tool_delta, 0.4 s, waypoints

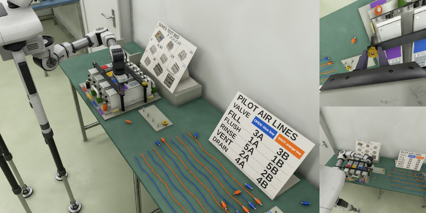R -207 928 1258, 1 100 0, -46 0 89, 28. Base. Camera 1082, 0 64 77, 100 -1 0

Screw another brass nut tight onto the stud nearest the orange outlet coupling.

R501499502501501613472 B500499500
